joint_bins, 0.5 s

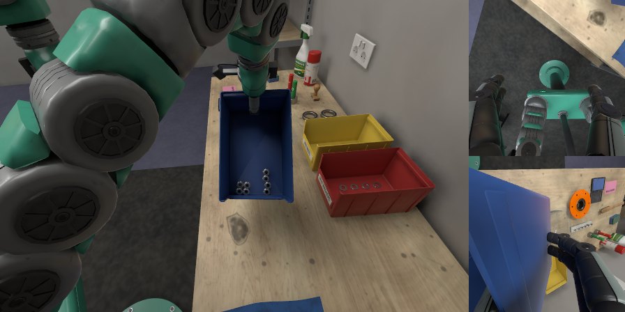R joints -4 15 -2 3 20 34 -35, 757 -7 1200, 27 33 -91, 58 70 42, 0, tips 0 -8 145, 12 7 146, -12 6 146. L joints -13 0 0 17 0 37 99, 417 130 1251, 0 0 -100, -6 -100 0, 126, tips 0 75 145, 12 -74 147, -12 -74 147. Camera 458 -369 1484, 38 61 -70, 81 -59 -8

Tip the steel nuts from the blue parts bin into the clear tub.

126 128 130 128 131 125 131 1 128 128 128 128 128 128 128 128 128 128 128 128 128 128 128 128 255 128 128 128 128 128 128 128 128 128
